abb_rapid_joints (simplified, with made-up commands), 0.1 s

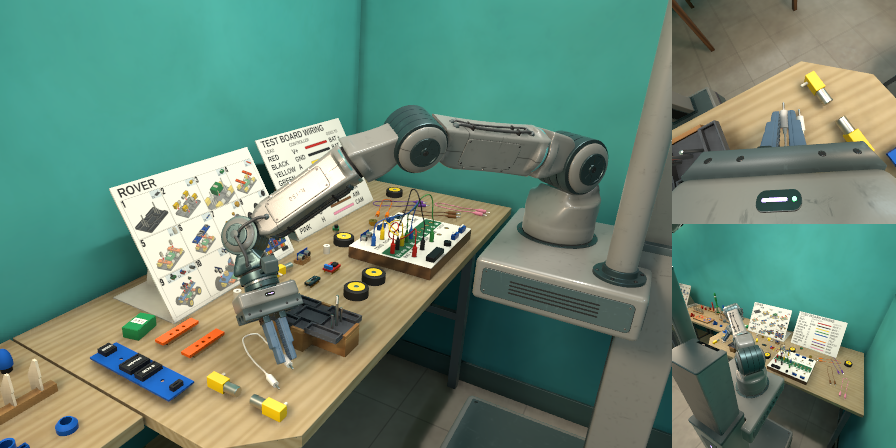R joints -54 74 -17 55 -123 -79 -132, 389 555 49, -60 28 -75, 44 90 -1, 10. Torso joints 533. Base. Camera -73 1168 609, 47 -80 -38, -85 -52 2
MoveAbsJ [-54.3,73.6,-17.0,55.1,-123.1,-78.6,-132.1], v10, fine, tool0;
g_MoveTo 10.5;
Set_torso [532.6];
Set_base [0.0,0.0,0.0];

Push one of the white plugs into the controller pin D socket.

MoveAbsJ [-57.0,66.8,-18.0,60.7,-122.5,-76.4,-127.8], v300, fine, tool0;
g_MoveTo 0.0;
